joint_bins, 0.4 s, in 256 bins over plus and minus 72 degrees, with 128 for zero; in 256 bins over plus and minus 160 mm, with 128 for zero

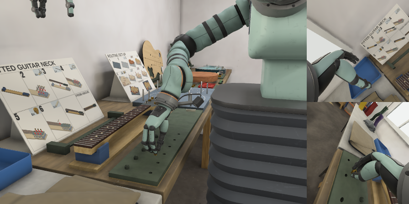R joints 65 8 -93 94 45 -58 69, 285 165 43, 1 0 -100, 43 90 1, 6, tips 12 30 104, 20 47 105, 5 49 105. L joints 78 76 -55 110 101 -94 82, 501 255 389, 0 0 -100, -100 0 0, 70, tips 12 2 105, 18 -80 105, 3 -81 105. Torso joints 385. Base. Camera 77 774 329, 32 -92 -24, -94 -33 0

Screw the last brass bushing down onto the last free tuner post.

130 141 125 139 127 135 123 0 128 128 128 128 128 128 128 128 128 128 128 128 128 128 128 128 221 128 128 128 128 128 128 128 128 128 128 128 128 128
